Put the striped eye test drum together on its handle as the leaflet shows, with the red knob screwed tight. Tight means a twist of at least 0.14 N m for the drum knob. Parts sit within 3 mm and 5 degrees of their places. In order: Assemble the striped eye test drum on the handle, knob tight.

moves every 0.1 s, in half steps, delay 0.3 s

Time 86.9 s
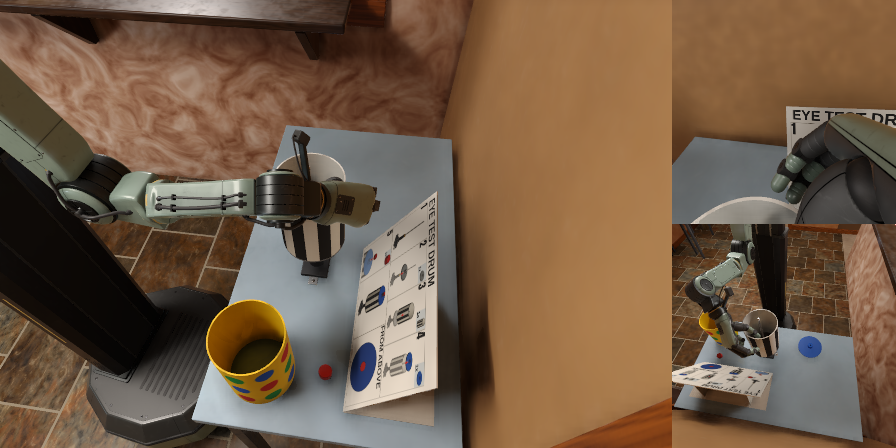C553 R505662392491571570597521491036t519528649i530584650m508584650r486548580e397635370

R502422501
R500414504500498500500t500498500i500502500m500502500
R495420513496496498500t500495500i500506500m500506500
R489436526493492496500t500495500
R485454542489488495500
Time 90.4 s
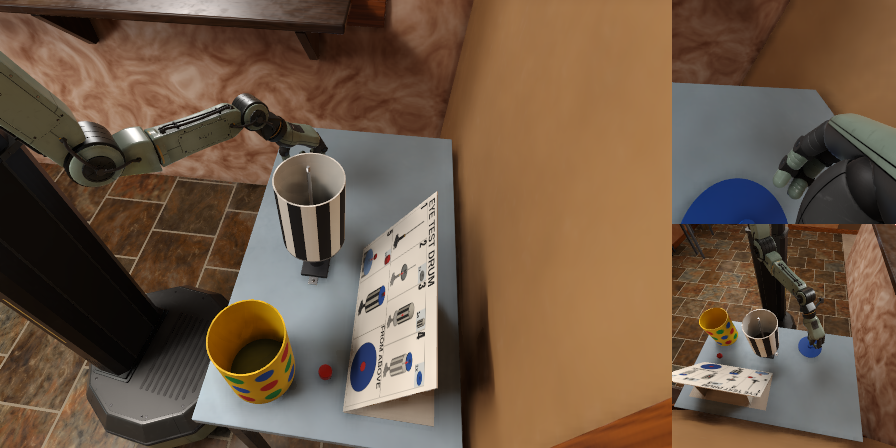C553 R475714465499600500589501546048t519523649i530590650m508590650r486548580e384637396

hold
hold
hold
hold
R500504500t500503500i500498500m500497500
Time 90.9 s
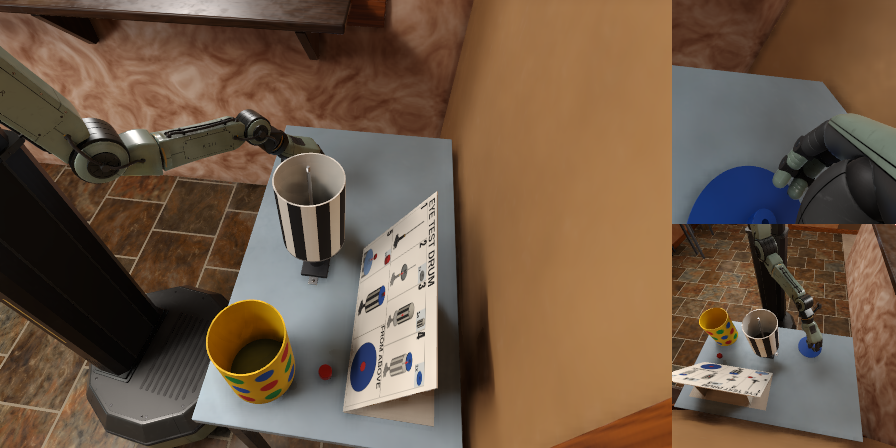C553 R475721464499600500589500546048t519523649i530590650m508590650r486548580e385637396

R501508498t500504500i500499500m500498500
R499512497t501511499i500496500m500495499r500500497
R498516499t500501500i500498500m500499500r501500500
R498520499r500500501
R497522501
R498522499t500498500
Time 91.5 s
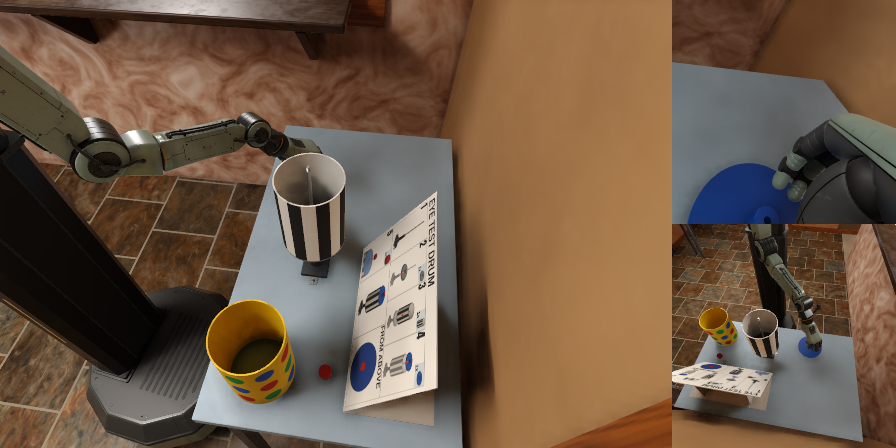C553 R475724464499600500589500546038t520529648i530586650m508586649r487548579e386637397

R500518500
R500512500
R500508500
hold
R500502500
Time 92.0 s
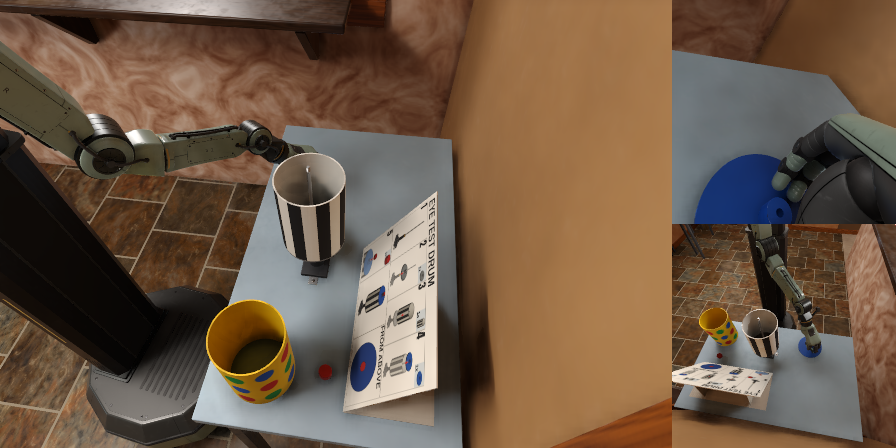C553 R474729464499600500589500546041t519526649i530586650m508586650r486548580e387636398

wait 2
Rt500502500m500499500
Rt500505500i500496500m500495500
hold
Rt500504500i500496500m500495500
Rt500504500i500496500m500495500
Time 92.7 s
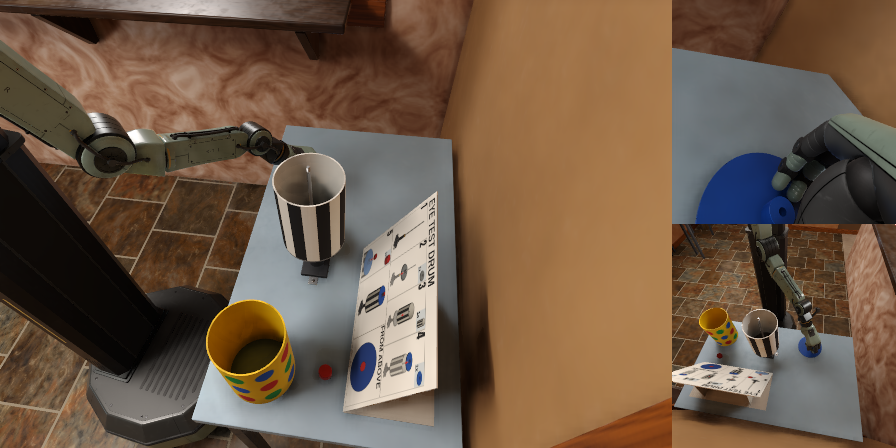C553 R474729464499600500589500546038t520528649i530585650m508585650r486548580e388636399

Rm500495500
Rt500504500i500496500m500495500
Rt500499500i500496500m500498500
Ri500496500m500501500
Ri500496501
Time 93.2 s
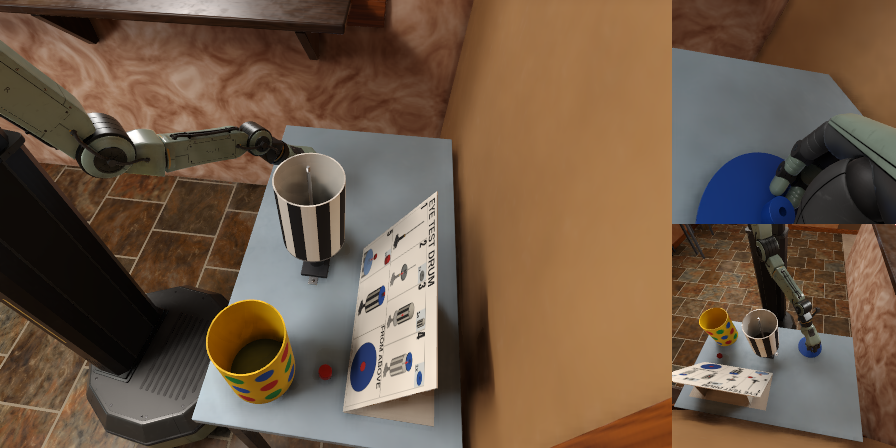C553 R474729464499600500589500546026t520533649i530579650m508577650r486548580e388636399

Ri500496500
Rt500503499i500499499m500498499
Rt500508499i500498499m500496499r500500498
Rt501509498i499497499m500495499r500500496
Rt501509498i499496499m500496499
Rt501510498i499495499m499495498r500500496
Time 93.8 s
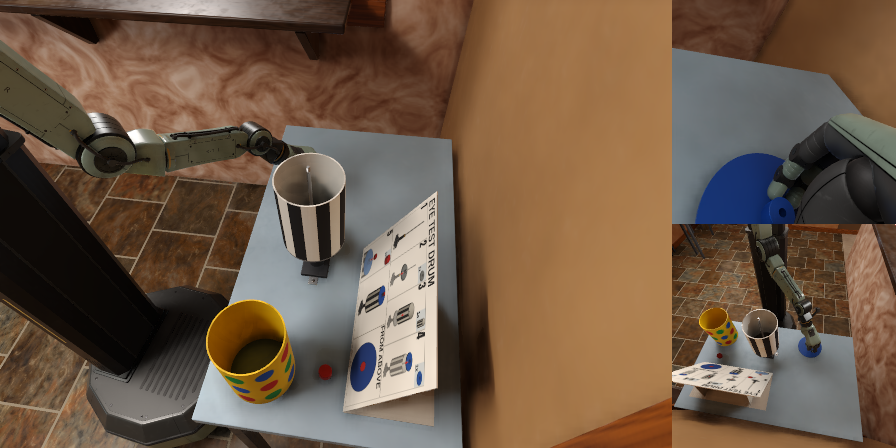C553 R474730464499600500589500546024t520533648i531575650m508577650r486548579e388636399

Rt501512497i499494498m499494497r500500497
Rr500500497
Rt501513497i499494498m500493498r500501497
Rr500501497
hold
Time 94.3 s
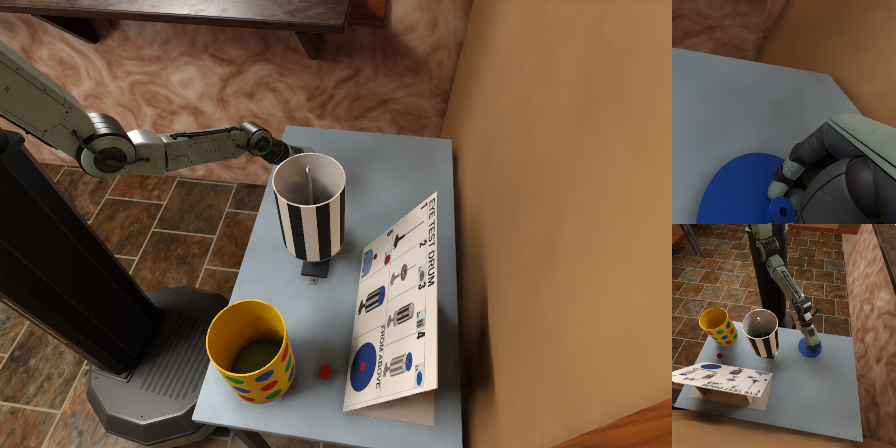C553 R474730464499600500589500546021t520534648i530574650m508576649r486548574e388636399

R500498500r500501497
R498486499
R498472499
R500454500t500513497r500502499
R500438500t500514496m500493497
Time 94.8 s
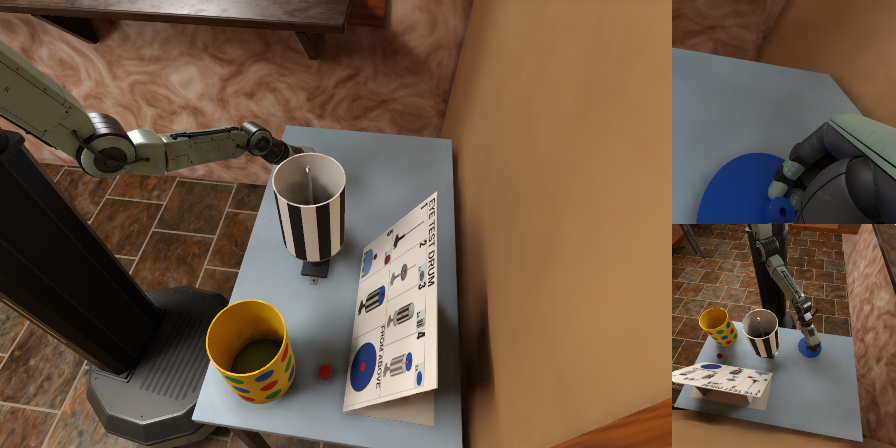C553 R474729464499600500589501546021t520534648i530574650m508576650r486550569e387636398

R500426500t501516496i499493498m500492497
R502418501t501518495i499492497m500491496
R503414499m499490496
R503412495t501518495
R503412490499498502500i499492498
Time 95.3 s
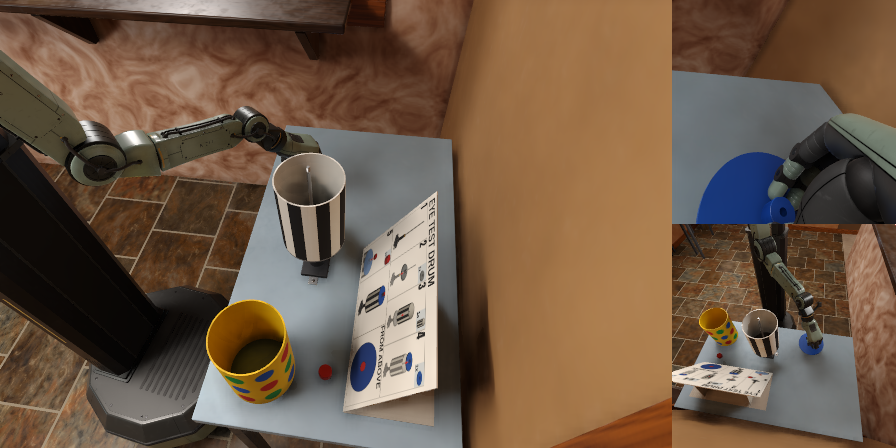C553 R474711464500600501589500546021t520535648i530574649m508576650r486552567e382638394

R503414490
R503412490499498502500
R504412488499496502500
R505412487
R503414486500498500500
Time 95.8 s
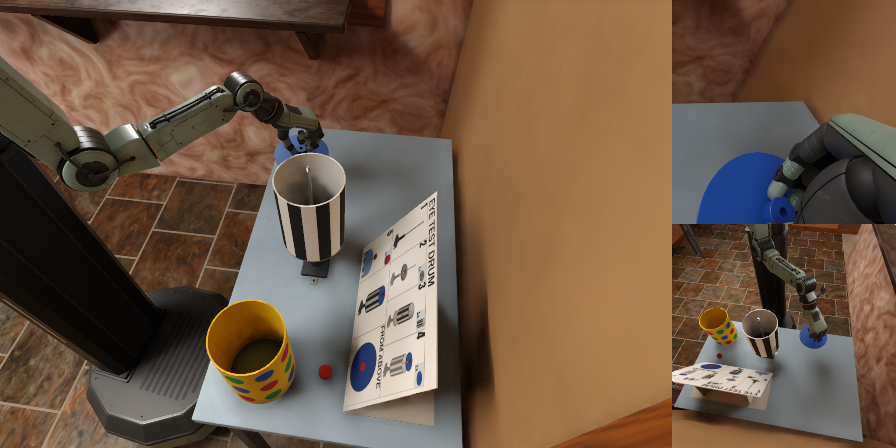C553 R475689462500600500588500547020t520535648i531573650m507576650r486552567e381638392

R502412487
R503412490499498502500
R504412488499496502500
R505414487
R507420481499498502500
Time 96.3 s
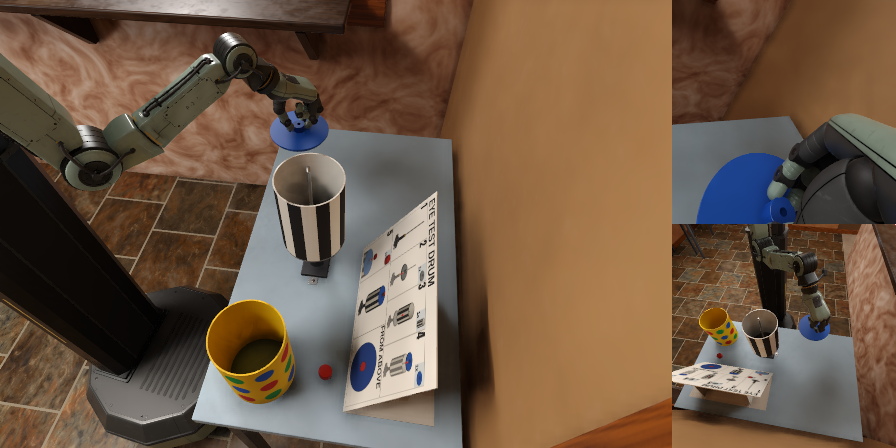C553 R475663458500600501587500549020t519535648i531573650m507576650r486552567e384637394

R506426474499498502500
R507436468499496502500
R509444460
R510454454500498500500
R511462447498498499500
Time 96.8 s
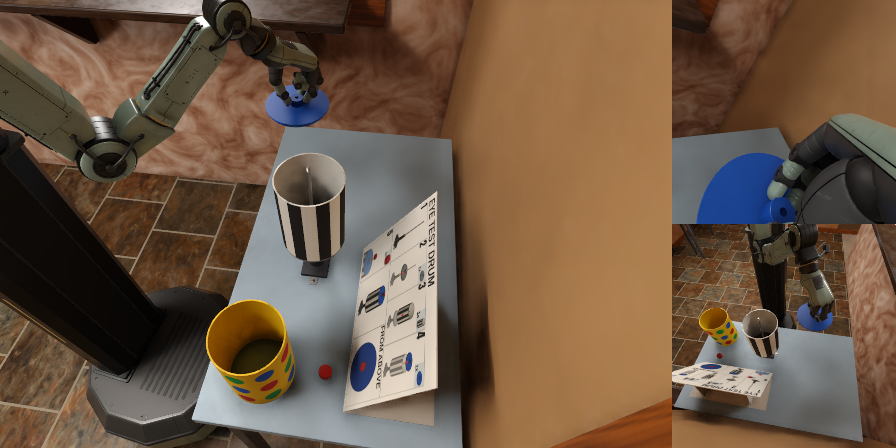C553 R477644453499600501586500551020t520535648i531573650m507576650r486552567e392635396

R510472440497496501500
R512478432499496502500
R514486424
R515494418500498500500
R514500415500496500500
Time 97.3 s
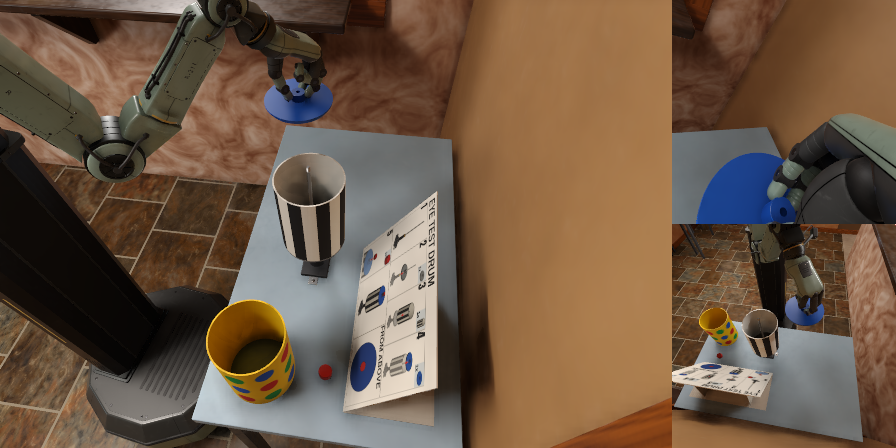C553 R480633436499600500584501554020t520535648i531573650m507576650r486552567e397634392

R515502413500496500500
R514502415
R513502417497498501500
R512504428497496501500
R512508441
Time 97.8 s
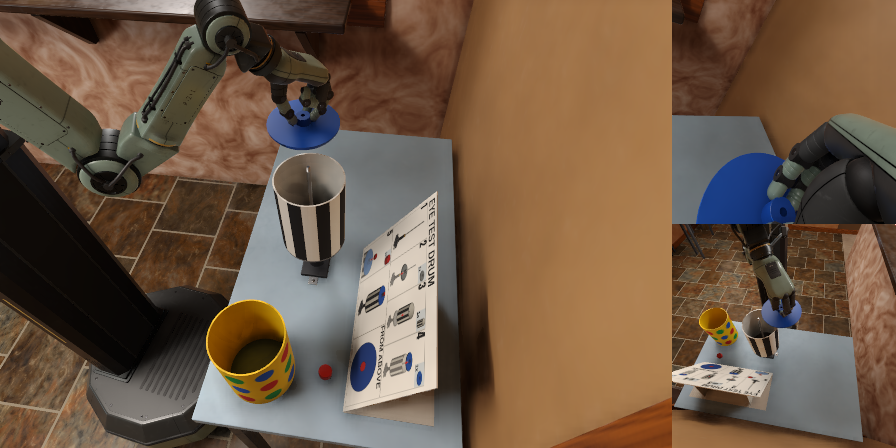C553 R484633413499600501583500556020t520535648i531573650m507576650r486552567e398634383

R508510457
R504510471
R501506485
R500500496
hold
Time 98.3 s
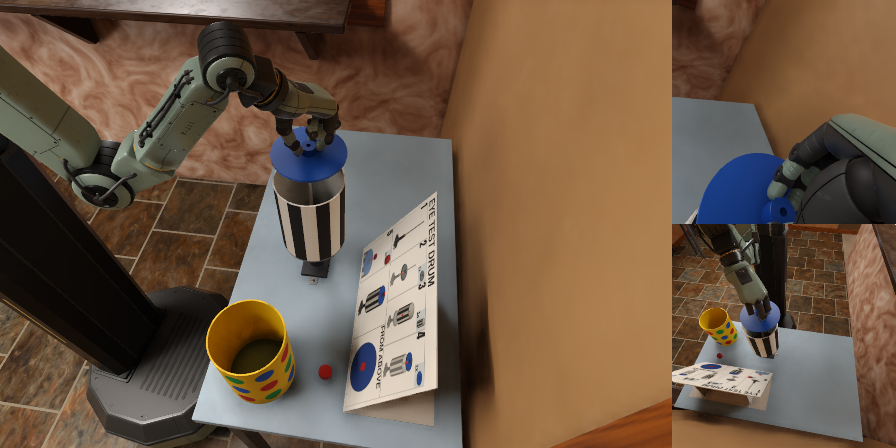C553 R486635399499600500581501558020t519535648i531573650m507576650r486552567e399634377

hold
hold
hold
hold
R498500499
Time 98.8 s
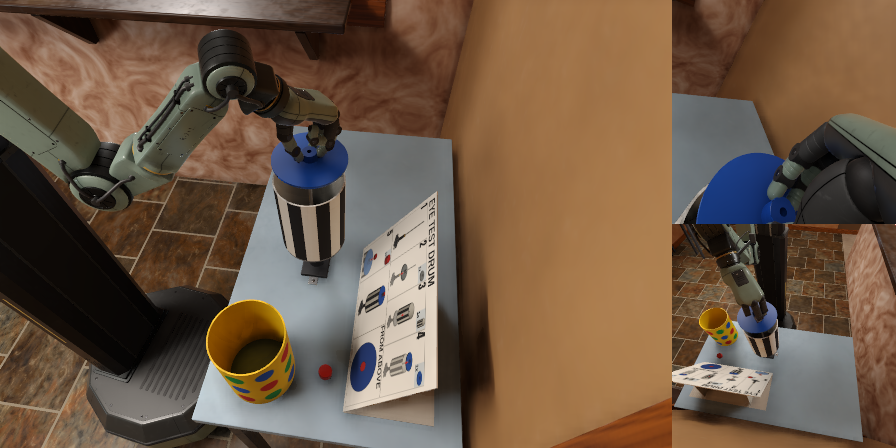C553 R487636397499600500582501558020t519535648i531573650m507576650r486552567e399634377

R498502499
R497504501t500518495m500489495
R497504501
R497504501
R496506500
hold
R498502499
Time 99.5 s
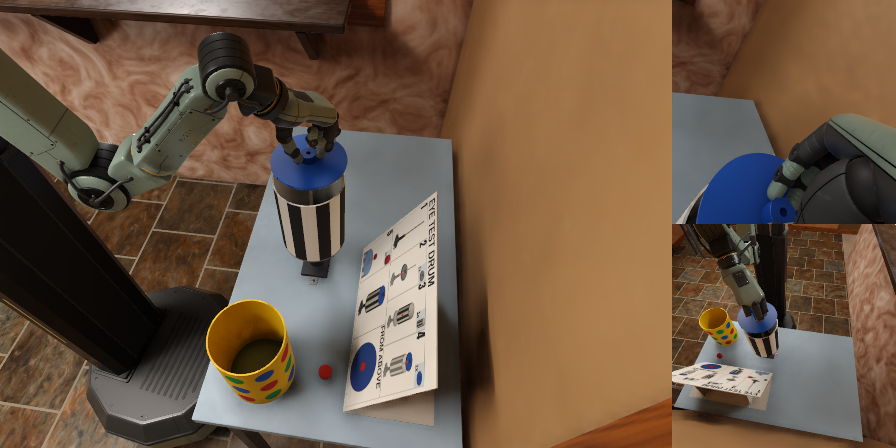C553 R486637398499600500582501558020t519535648i531573650m508576650r486552567e397635377

hold
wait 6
R500500500
R500502500
R500502500
R500502500
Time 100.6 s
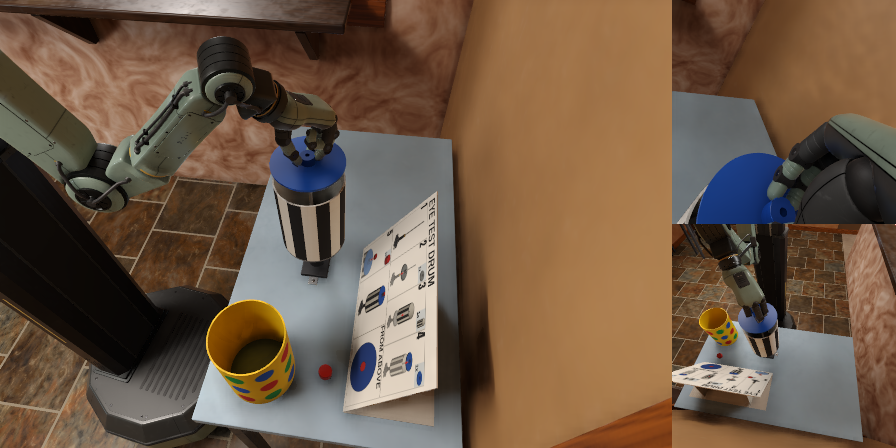C553 R486638397499600500582501558020t519535648i531573650m508576650r486552567e396635377

R500502500
R498502499
R498502499
hold
hold
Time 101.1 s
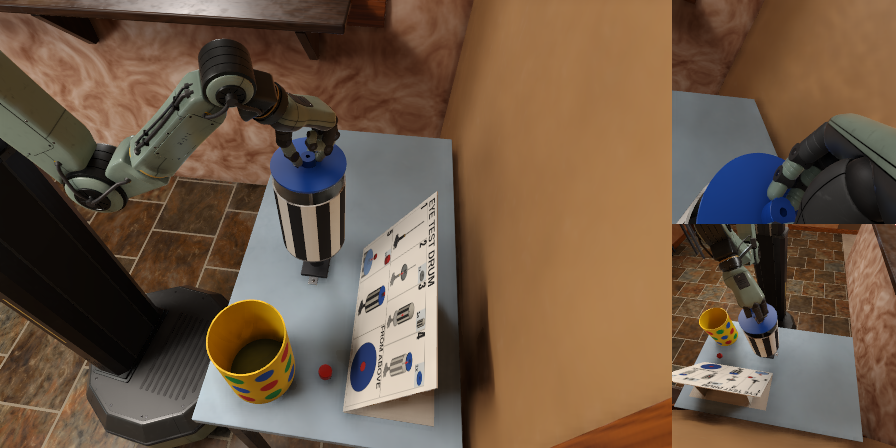C553 R486639397499600500582501558020t519535648i531573650m508576650r486552567e396635377

hold
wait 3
R500502500
R500508500
R500512500
R500512500
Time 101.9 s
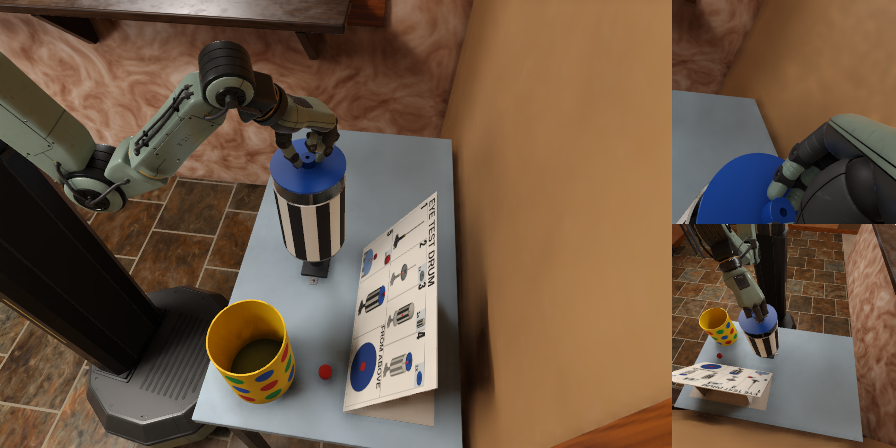C553 R486640397499600500582501558020t519535648i531573650m508576650r486552567e395635377

R500514500
R500516500
R500514500
R500514500
R500512500
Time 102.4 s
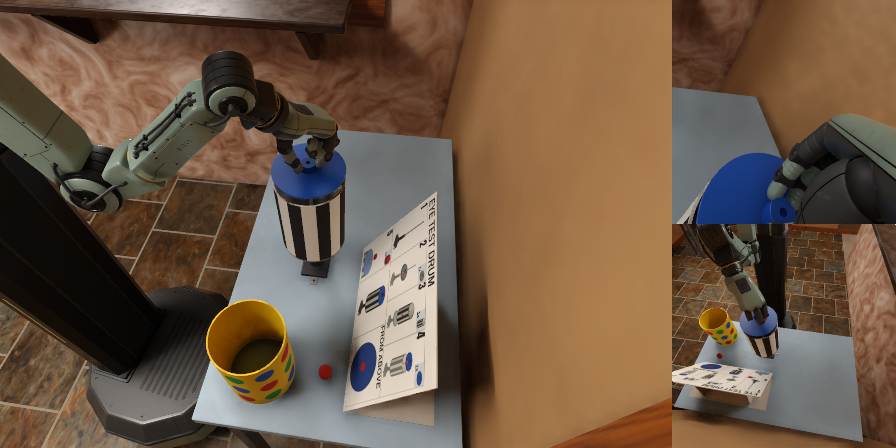C553 R486645397499600500582501558020t519535648i531573650m508576650r486552567e393636377

R500510500
R500508500
R500508500
R500506500
R500504500
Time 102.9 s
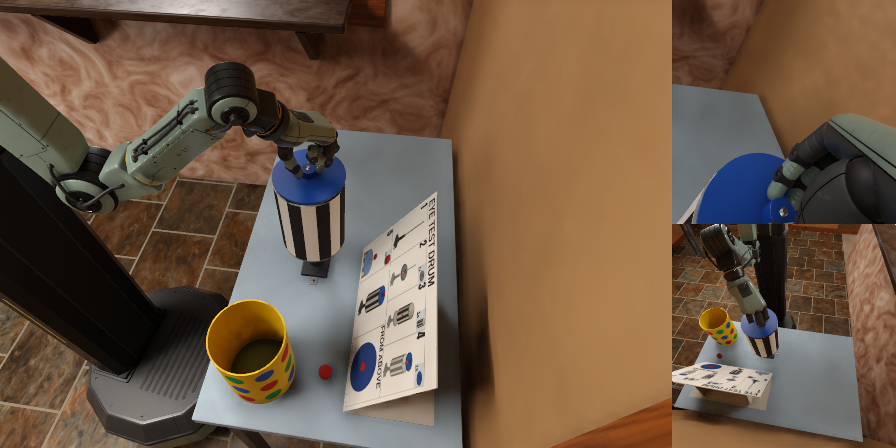C553 R486648397499600500582501558020t519534648i531573650m508575649r486552567e391637377

R500504500
R500504500
hold
hold
hold
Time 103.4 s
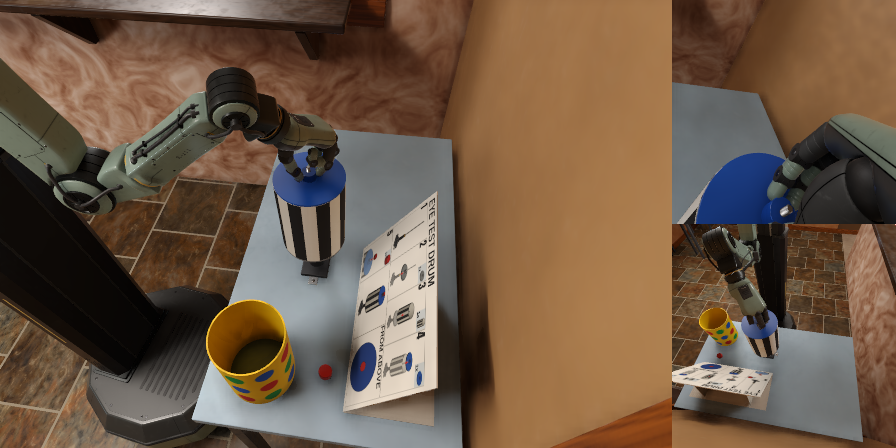C553 R486649397499600500582501558020t519534648i530573650m508575649r486552567e390637377

hold
Rt501519494i498494498
hold
hold
R500502500
R500504500
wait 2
R500504500t500510498i500497499m500495498
Rt500499500i500499500m500499500
Ri500501500m500501500
hold
Rt500500499i500501500m500501500
Rt500499500i500501500m500501500
Rt500496500i500506500m500505500r500500501
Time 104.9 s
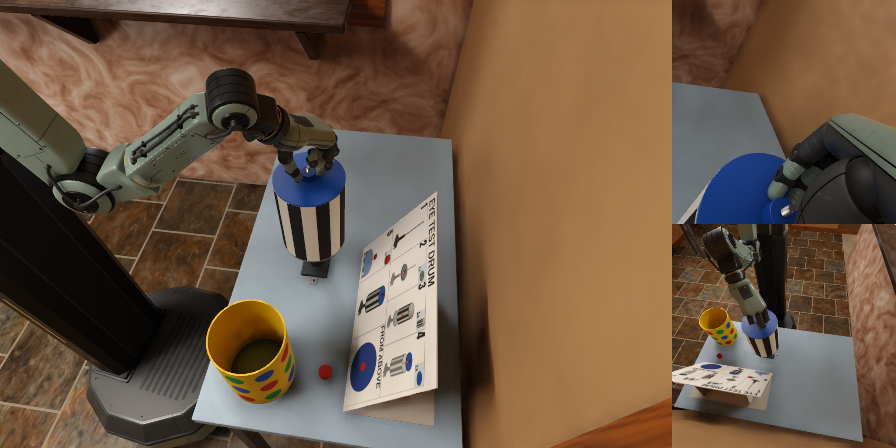C553 R486650398499600500582501558024t519532649i530574650m508577650r486552567e390637377

Rt500491500i500513500m500510500r500498505
Rt501487500i500518500m500511500r500499506
Rt501485500i500519499m500510500r500499506
Rt500493500i500515499r500499506
Rt500500501i500507500m500504500r500498505
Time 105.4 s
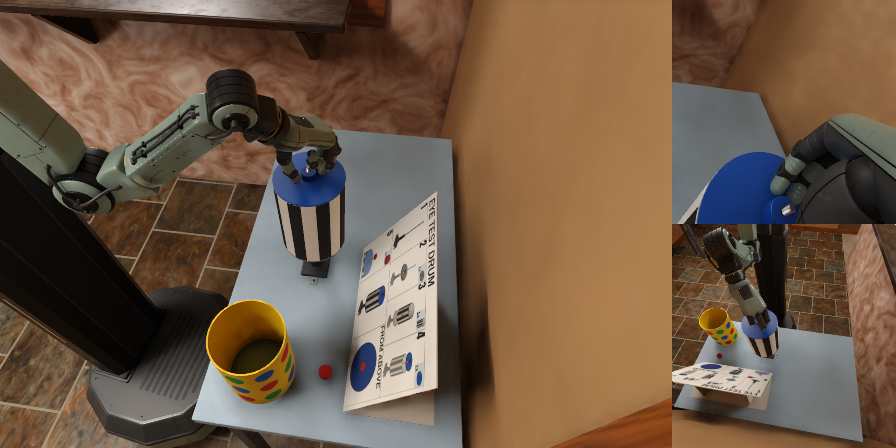C553 R486650397499600500582501558044t519523648i530587649m508587650r486551572e390637377

Rt500504500i500496501r500498504
Rt500504500i500499501m500501500
Rt500510499i500497501m500496500r500500499
Rt501514498i500495500m500493499r500500496
Rt501515498i500493500m500493499
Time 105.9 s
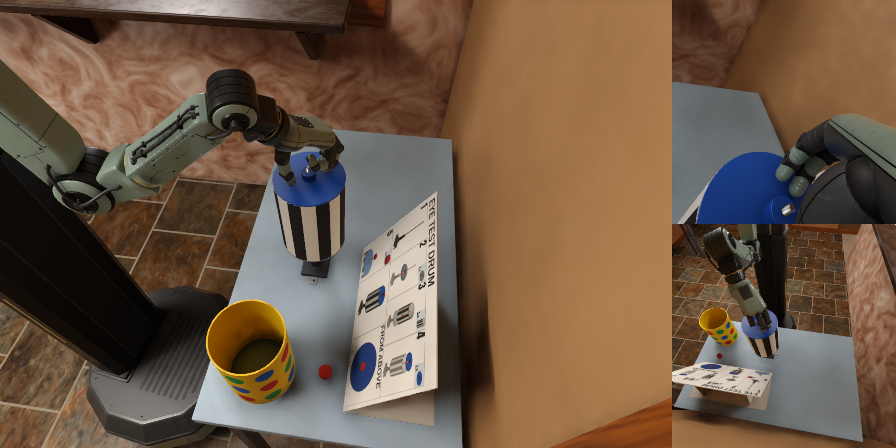C553 R485650397499600500582501558057t520519649i530597650m508593649r486548579e390637377

R500496500t499493501i501496500m500504501r500500502
R500482500i501498500
R501464498t499488501
R501450498t500496500i500501500r500500501
R501446494500506500500
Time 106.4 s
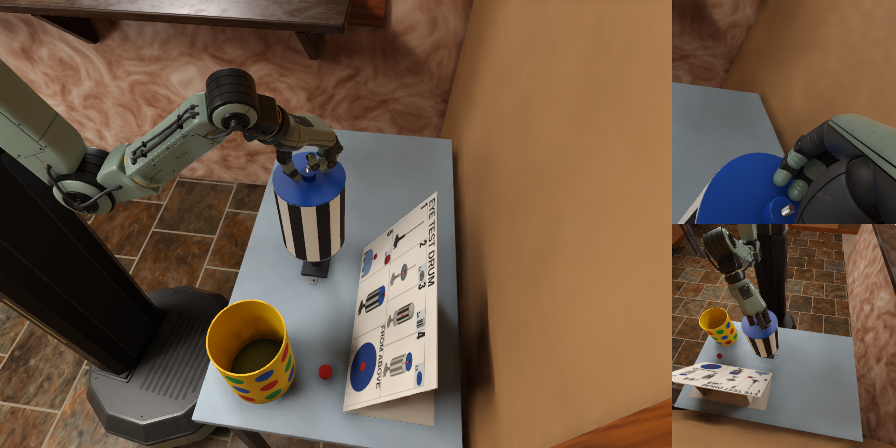C553 R486648398499600500582501558049t519523648i531592650m508591650r486548579e390637377

R502452483500514500500
R506470471500520500500
R507490461499528502500
R507504452497534501500t500502500i500499500m500499500
R508506450498536499500t501506500i499497500m500497499r500500499
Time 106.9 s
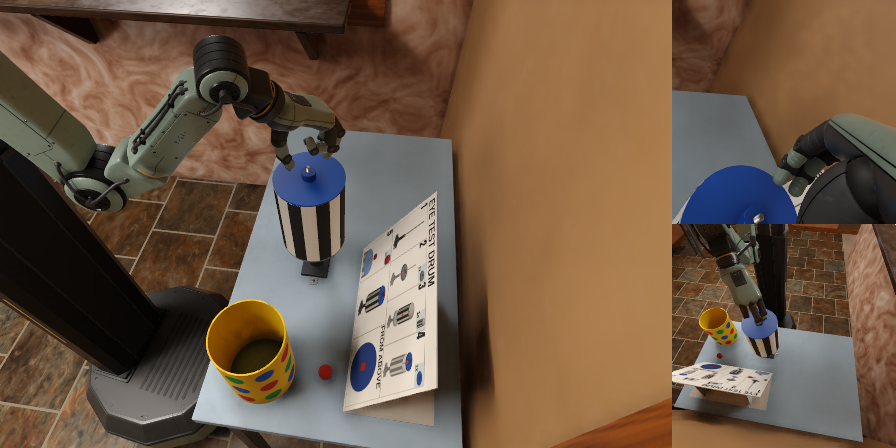C553 R487636393499600500588501547054t519520648i531593650m508593650r486548580e396635376

R507506452498536499500t500502500i500499500m500499500r500500501
R506506454496536500500t500499500m500499500r500500501
R507508452496536500500t500498500
R508508453497536501500
R508506453498534499500
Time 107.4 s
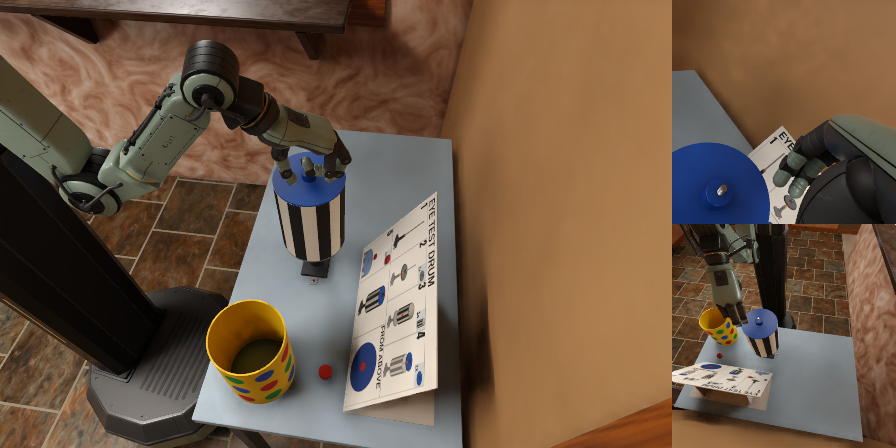C553 R489637379499600499599501514050t519522648i531591650m508591650r486548580e394636375

R508506453496534498500
R508506453496536500500
R508506453497536501500
R508506453497536501500
R509506451496536498500
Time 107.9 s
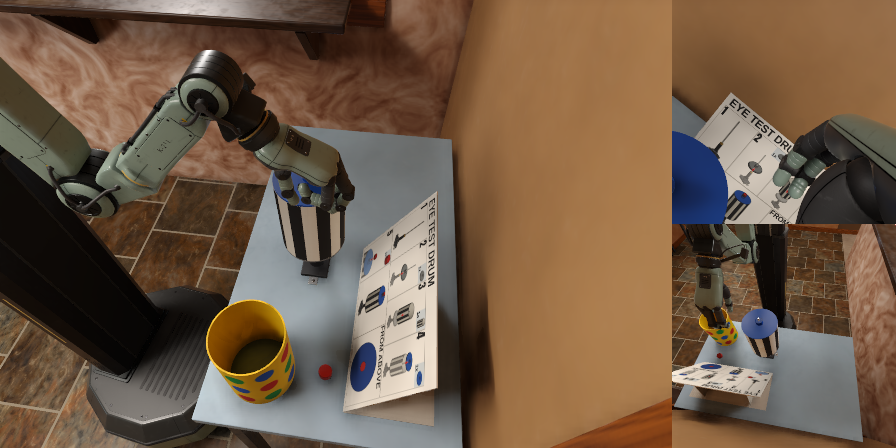C553 R491639366498600498599501483050t519521648i531591650m508591650r486548580e394636375

R507508452496534498500
R505510451497534501500
R505514451497536501500
R507524452497536501500
R505534451496536503500
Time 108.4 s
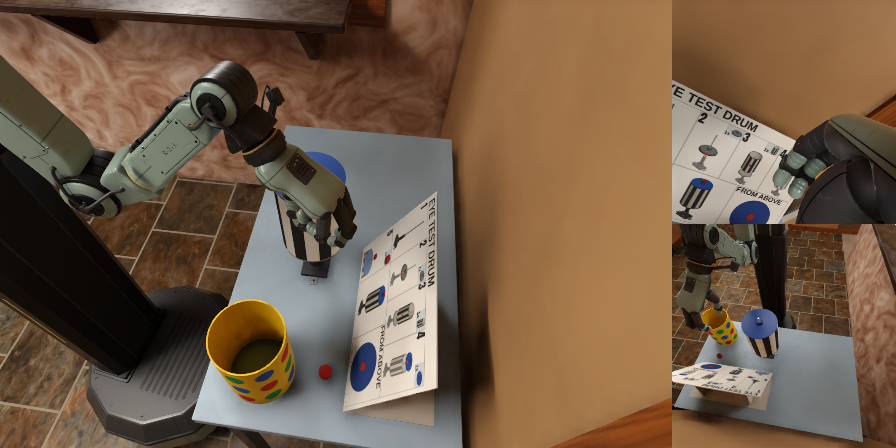C553 R493641353497600497587501451050t519521648i531591650m508591650r486548580e396635374

R503540450496536503500
R501542449496534503500
R499544448496534503500
R499544448496534503500
R500546451496534503500
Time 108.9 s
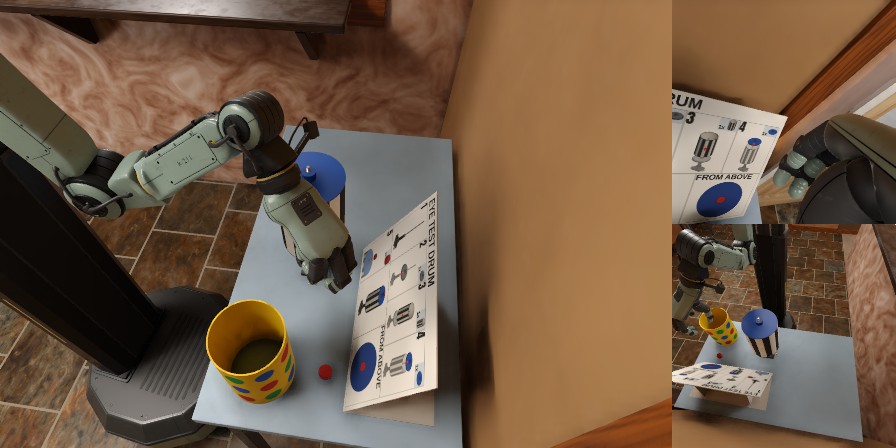C553 R494651338494600497565502424050t519521648i531591650m508591650r486548580e399634372

R500552460497530501500
R500564473497522501500
R499576484497514501500
R499584493498510499500
R499580497498506499500
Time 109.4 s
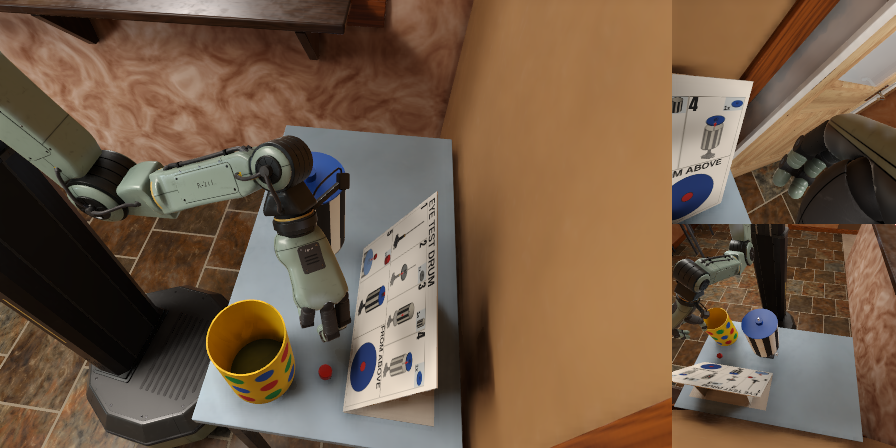C553 R494668326490599497539501408050t519521648i531591650m508591650r486548580e402633370

R499570502498504499500
R499558502501504498500
R500542500
R500524500498502499500
R498510499
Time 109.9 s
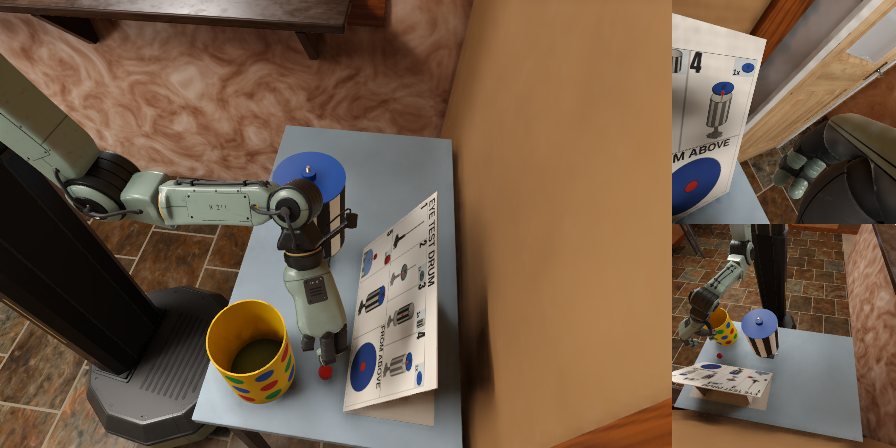C553 R494686325490599497534501406050t520521648i531591650m508591650r486548580e400633370

R500502500
hold
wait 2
R500510500
R500520500t500505500i500497500m500498500r500500499
R501532498t500501500i500499500m500499500
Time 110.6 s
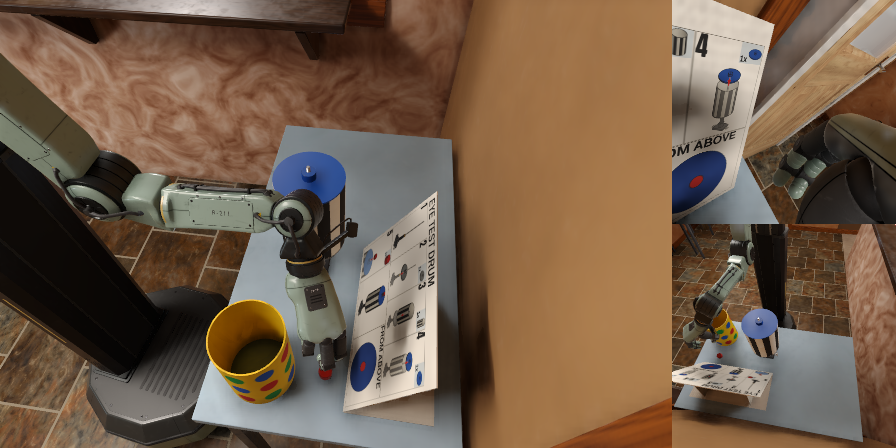C553 R494689325490599497533500406050t519521648i531591650m508591650r486548580e400633370

R501542498501500498500t500503500i500498500m500498500
R501552498t500509499i499495500m500495499r500500497
R501560498t500501500i500499500m500499500r500500501
R501562498501502498500t500497500r500500501
R501562498
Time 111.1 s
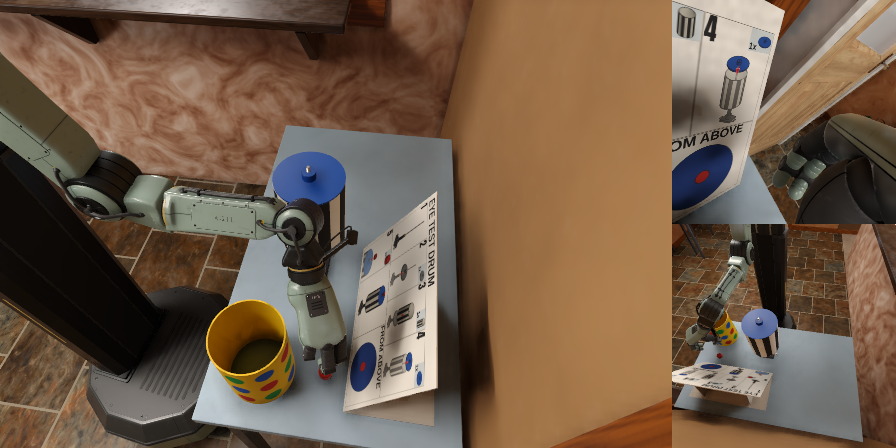C553 R494699324491600497533500406042t520527648i531588650m508588650r486548579e401633370

R502562496
R502562496
R501554498499500497500
R500544500
R500532500
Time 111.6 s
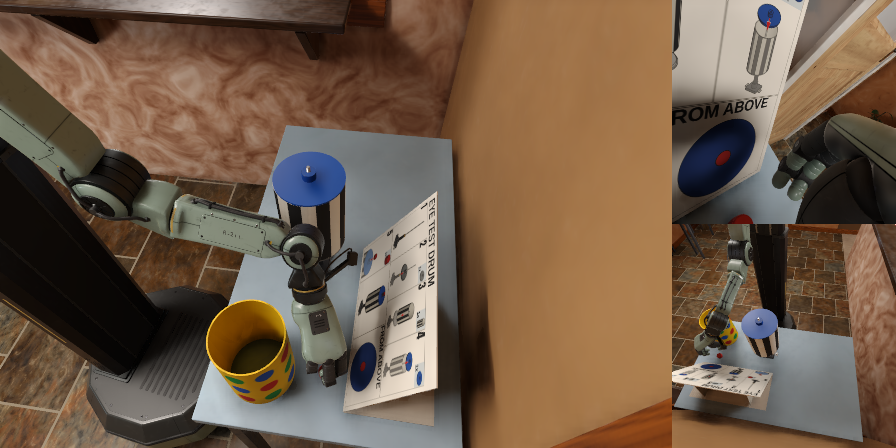C553 R494715324491600498532501405045t519524648i531588650m508588650r486548580e407630369

R500522500501502498500
R500512500
hold
hold
hold
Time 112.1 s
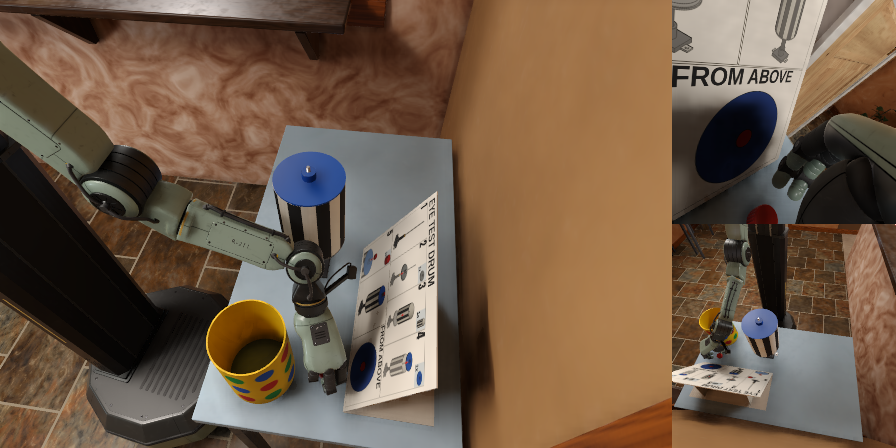C553 R495725324492600498531501405045t519524648i531589650m508588650r486548580e411627368

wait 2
R500504500
R500508500t500505500i500498500m500498500r500500499
R500510500t500501500i500499500m500499500r500500501
R498512499t500503500i500498500m500498500r500500501
R498514499t500499500i500499500m501500500
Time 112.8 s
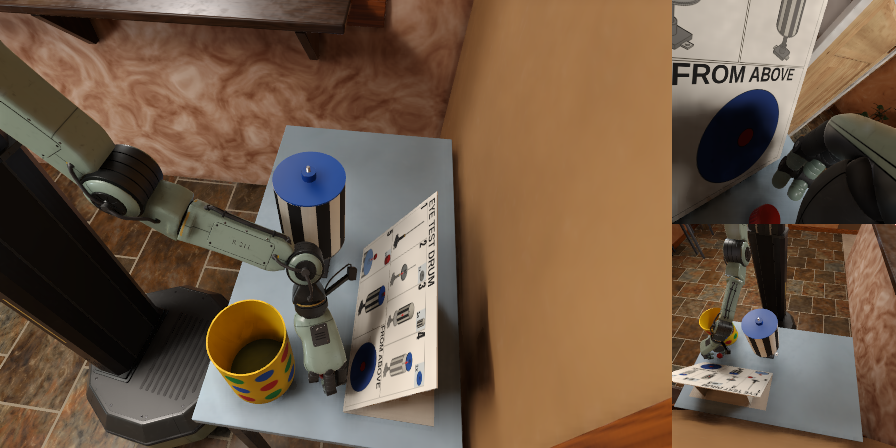C553 R494726324492600498531501405045t519524648i531588650m508588650r486548580e412627368

R501516498
R501516498
R499516502
R500510500m499500500
R498506499
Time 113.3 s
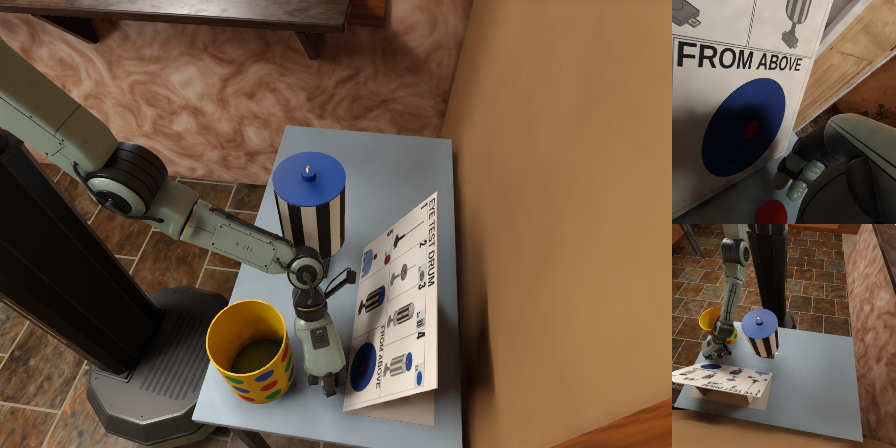C553 R494730323492600498531501405042t520526648i531586650m509587650r486548580e416624367

hold
hold
Rt500501500i500498500m500499500
Rt500504500i500495500m500495500
hold
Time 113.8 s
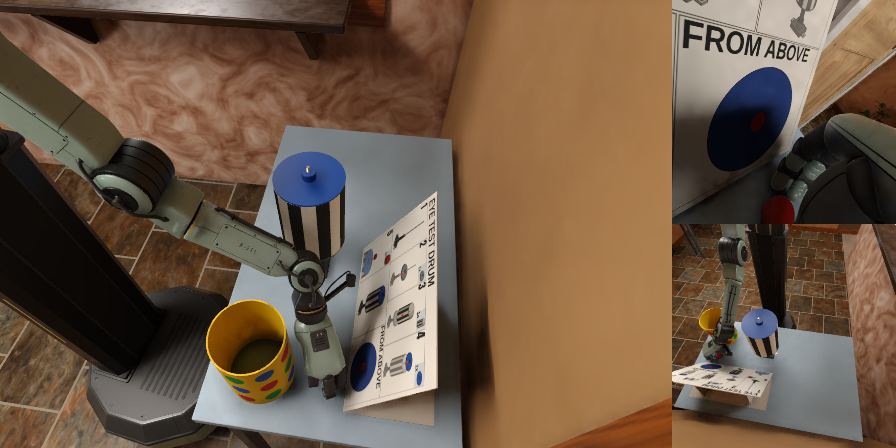C553 R494732323492600498531500405042t520526648i531586650m508587650r486548580e418623366

Rt500504500i500495500m500495500
Rt500503500i500495500m500495500
Rt500503500i500495500m500495500
Rt500503500i500495500m500495500
Rt500504500i500495500m500495500
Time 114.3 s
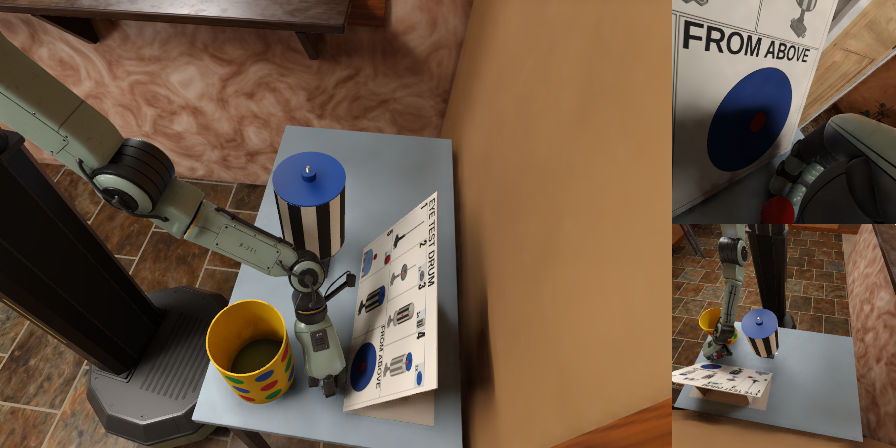C553 R494732323492600498531501405030t520530648i531579650m508580650r486548580e418623366

Rt500499500i500495500m501500500
Rt500501500i500499500m500499500
Rt500508498i499497499m500496498r500500498
Rt501515496i499495498m500493497r500500496
hold
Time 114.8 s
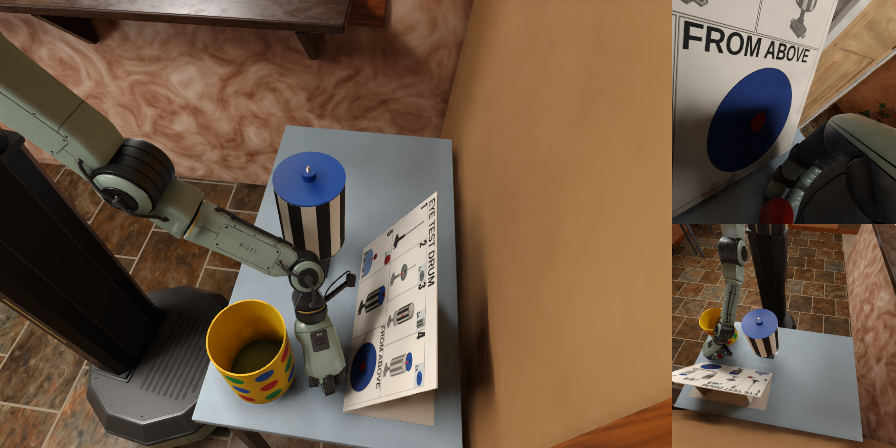C553 R494732323492600498531501405025t520531649i531573650m508576650r486548580e418623366

Rt501514497i499494498m500493498r500500496
Rt501513497r500500497
Rr500500497
Rr500501497
hold
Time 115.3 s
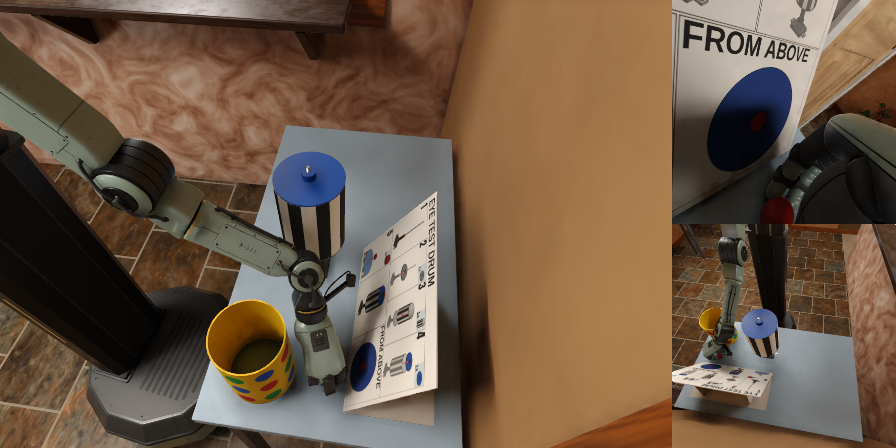C553 R494732323492600498531501405021t520534648i531573650m509575650r486548574e418623366

Rm499493497r500501497
hold
R502490501r500501497
R502476501
R499462502
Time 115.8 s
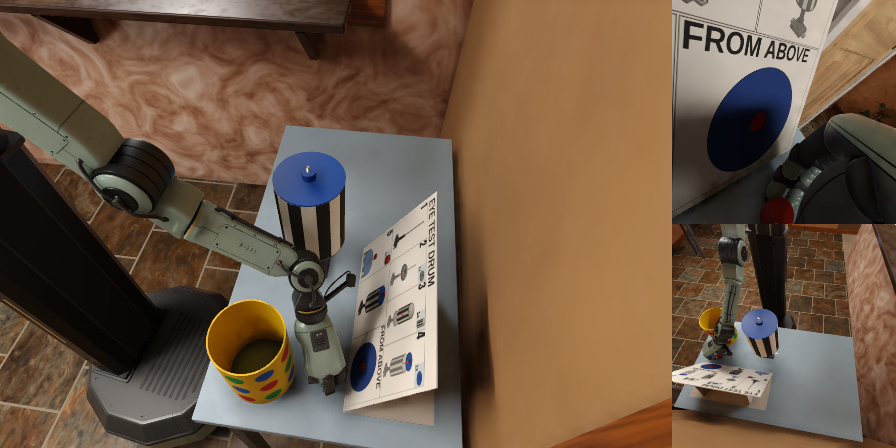C553 R494732323492600498531501405021t520534648i531573650m508575650r486550570e418623366

R497450501t501514497r500501499
R498436499t501516496i499493498m500492497
R500428500t501518495i499492497m500491496
R500424500i498491497
R500424500
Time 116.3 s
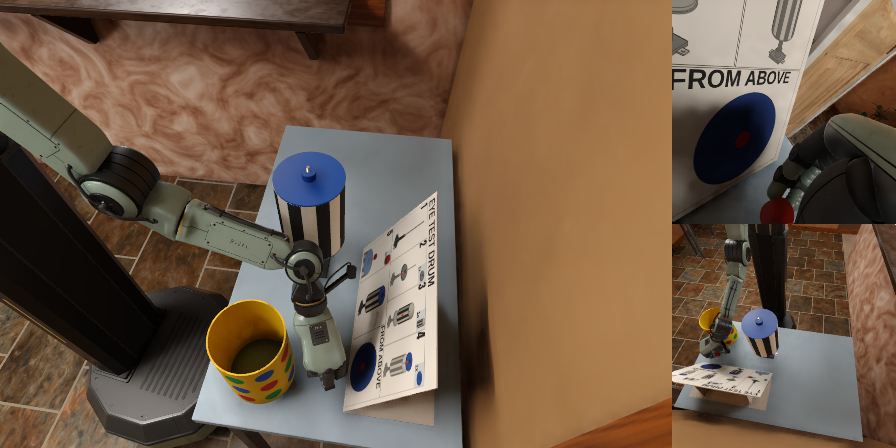C553 R494720324493600498531500405021t520534648i531573650m508575650r486551568e407630369

R500424500i498492498
R500424500
R500424500
R500426500
R500426500
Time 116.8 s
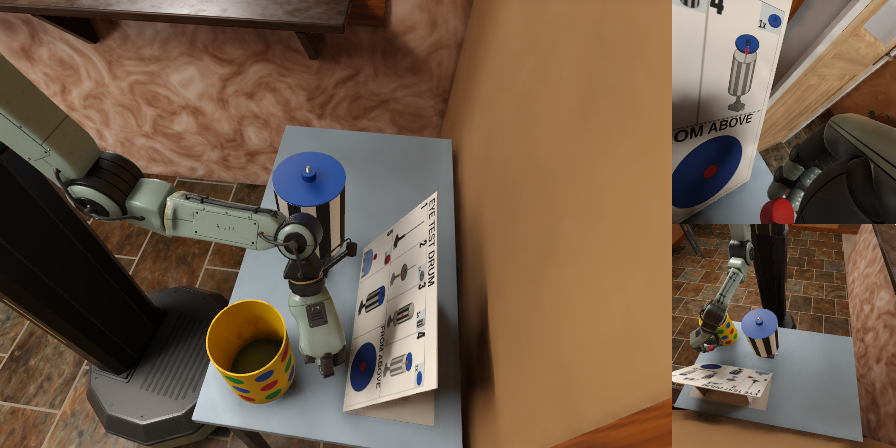C553 R494699324493600498531500405021t520534648i530573650m508575649r486551567e401633370

R502424501499498502500
R503426504499492502500
R503430508501488503500
R500436513502484501500
R500438518500478500500
